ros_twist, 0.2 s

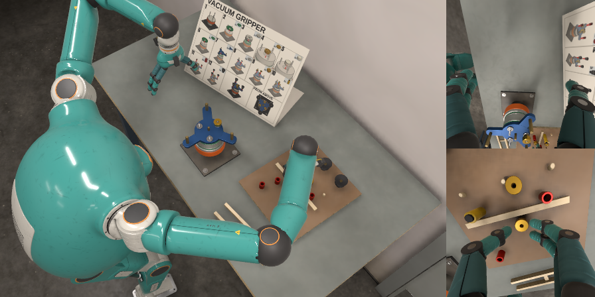R 544 -266 47, -1 0 -100, -14 -99 0, 29, tips 0 -23 145, 12 23 147, -12 22 147. L 384 218 164, -1 0 -100, 100 9 -1, 126, tips 0 84 140, 12 -83 141, -12 -83 141. Base. Camera 63 -672 1284, 25 44 -86, 87 -50 0

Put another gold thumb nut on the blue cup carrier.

right_twist: {linear: {x: -0.004, y: 0.002, z: -0.037}, angular: {x: -0.02, y: -0.03, z: 0.01}}
right_gripper: {position: 0.033}
right_thumb: {thumb_x: 0.000, thumb_y: -0.013, thumb_z: 0.000}
right_index: {index_x: 0.000, index_y: 0.007, index_z: -0.001}
right_middle: {middle_x: 0.000, middle_y: 0.006, middle_z: 0.000}
left_twist: {linear: {x: 0.000, y: 0.000, z: 0.000}, angular: {x: 0.00, y: 0.00, z: 0.00}}
left_gripper: {position: 0.126}
left_thumb: {thumb_x: 0.000, thumb_y: 0.000, thumb_z: 0.000}
left_index: {index_x: 0.000, index_y: 0.000, index_z: 0.000}
left_middle: {middle_x: 0.000, middle_y: 0.000, middle_z: 0.000}
cmd_vel: {linear: {x: 0.000, y: 0.000}, angular: {z: 0.00}}
